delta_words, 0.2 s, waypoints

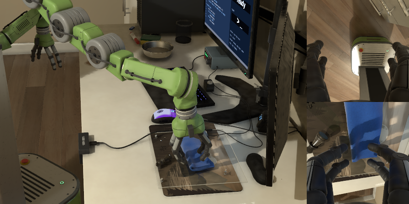R 135 815 1098, 17 99 2, 98 -17 13, 38, tips 18 -27 147, 18 27 146, -18 27 147, -18 -27 146. L -491 911 1947, 0 100 0, 81 0 -59, 126, tips 18 74 147, 18 -74 147, -18 -74 147, -18 74 147. Camera 1605, 1 50 87, 100 -2 0

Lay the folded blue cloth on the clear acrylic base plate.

R right 1 up 14 away 2 open 18t500489500i500511500m500511500r500489500 L right 0 tipaway 0
